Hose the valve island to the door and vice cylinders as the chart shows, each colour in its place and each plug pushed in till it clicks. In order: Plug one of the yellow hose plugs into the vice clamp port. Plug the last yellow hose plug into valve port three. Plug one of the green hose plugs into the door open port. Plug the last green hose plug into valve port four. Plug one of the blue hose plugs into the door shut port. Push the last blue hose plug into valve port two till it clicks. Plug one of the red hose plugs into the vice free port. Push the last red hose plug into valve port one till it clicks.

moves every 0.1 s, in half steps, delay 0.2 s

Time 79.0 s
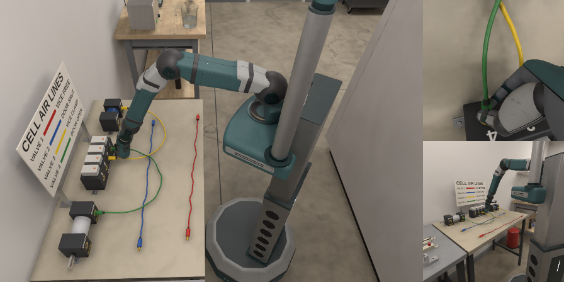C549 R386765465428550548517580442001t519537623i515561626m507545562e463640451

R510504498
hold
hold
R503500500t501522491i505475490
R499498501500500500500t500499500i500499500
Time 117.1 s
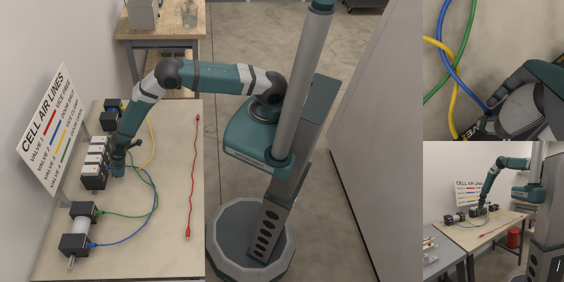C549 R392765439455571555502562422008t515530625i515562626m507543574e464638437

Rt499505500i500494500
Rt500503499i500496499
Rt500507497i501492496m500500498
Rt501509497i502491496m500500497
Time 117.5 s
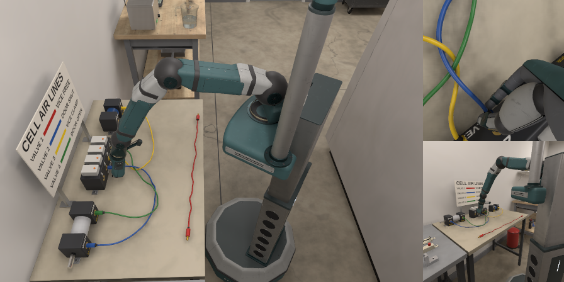C549 R392765439455571555502562422001t516534625i516557626m507543574e464638437

Rt500509497i501491497m500500497
Rm500500497
Rm500500497
Rt501511497i502490496m500500497
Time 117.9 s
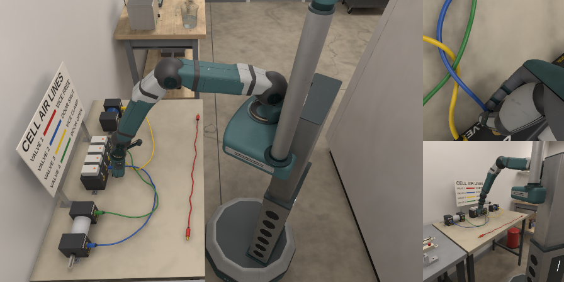C549 R392765439455571555502562422000t516535624i516555625m507544571e464638437

Rt500513496i502488495m500500497
Rt501515495i503486494m500500497
R497498500t501517494i503483493m500500497
R493498499499502499500t501519493i503481492m500500497
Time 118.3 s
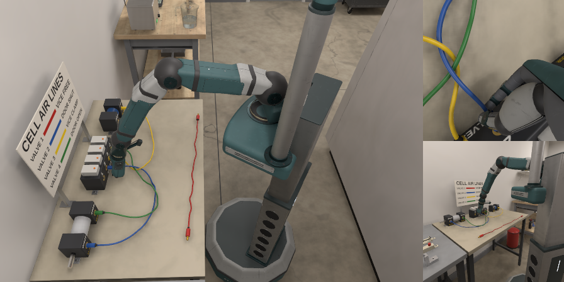C549 R392766439455571555502562422000t516536624i516555625m507544568e464638437

R490496499499504499500t501517494i502483493
R487496499t501519493i502482492m500501498
R486498501
R480496501
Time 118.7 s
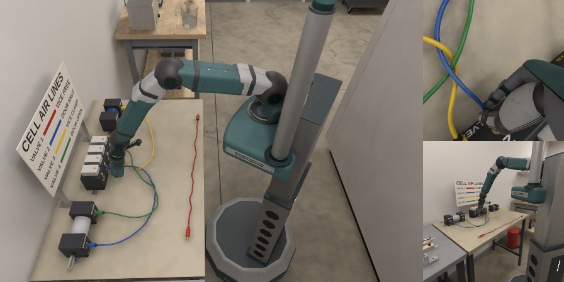C549 R391765439457571555502562421000t518536624i519554625m507544564e464639437

R475496501
R470494500
R470494500500500503500
hold
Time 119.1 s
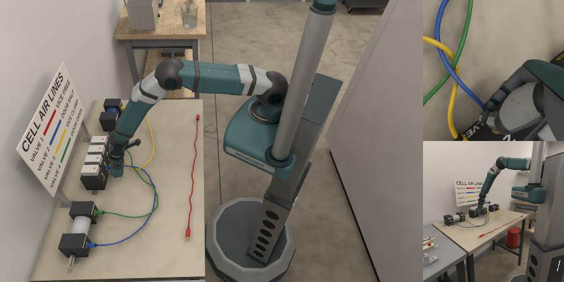C549 R391765439458572555502562421000t517536624i517554625m507545563e464640437

hold
hold
R493498502
R506500500
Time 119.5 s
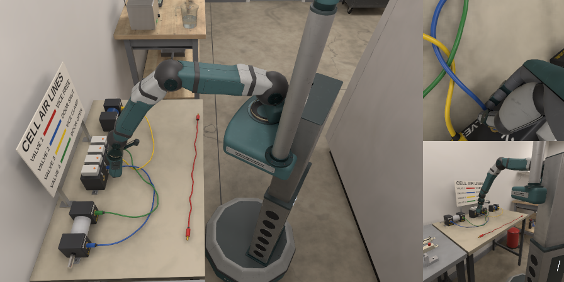C549 R390765439458572555502562421000t517537624i517554625m507545563e463641437

R507500501
R506500500
Rt500513496i502487495
R503500500t501515495i503485494
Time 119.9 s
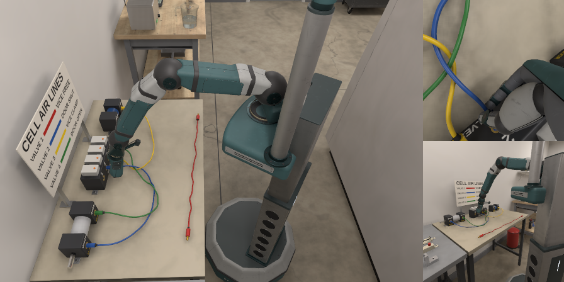C549 R391765439457571555501562421000t516537624i517554625m507545563e464639437

Ri503484494
R499498501t501510496i501491496m500500502
R497496503t500498499i499503499m500499507
Rt500491500i498512500m500500508
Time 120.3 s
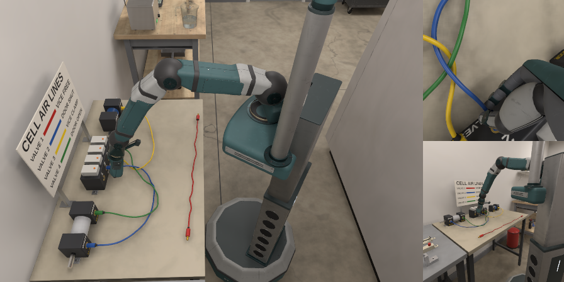C549 R391765439457571555501562421000t516536624i518554626m507545563e464639437

Rt500489501i498512500m499499508
Rt499490501i497512500m499500505
Rt499496500i498505500
Ri500501500
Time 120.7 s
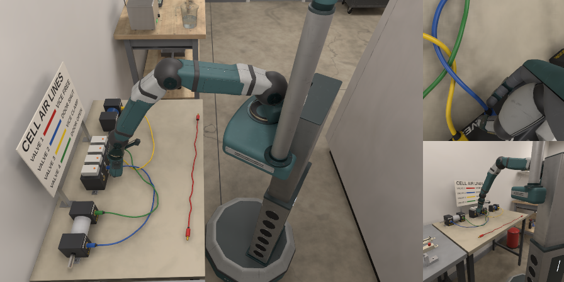C549 R390765439457571555501562421011t516528624i516565625m506544572e464639437

Rm500500501
Ri500499500
hold
R503496500t500493500i499507500
R511480499i500507500
R526462501499502501500
